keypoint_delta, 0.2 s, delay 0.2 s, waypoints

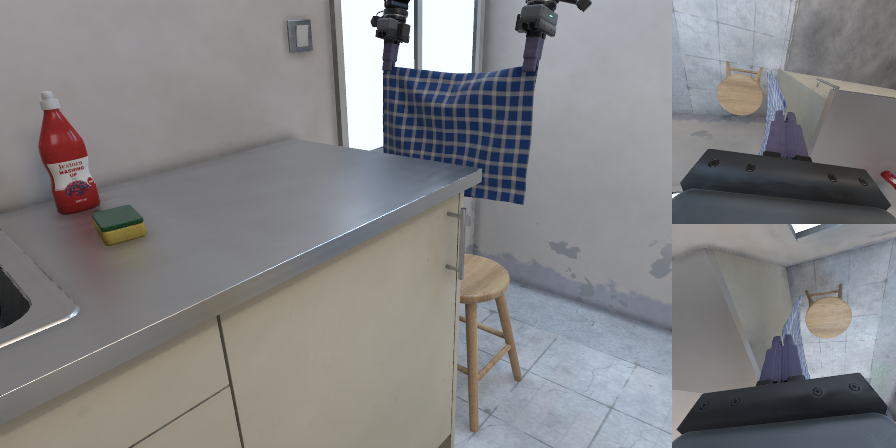R 145 109 1433, -18 97 -17, 69 25 68, 3. L 440 107 1141, -17 97 -18, -68 -24 -69, 3. Base. Camera 1203, -2 38 93, 100 7 0

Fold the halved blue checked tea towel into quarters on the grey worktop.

R564572566532511529539502537 L566573566530512531537503538 B500500500
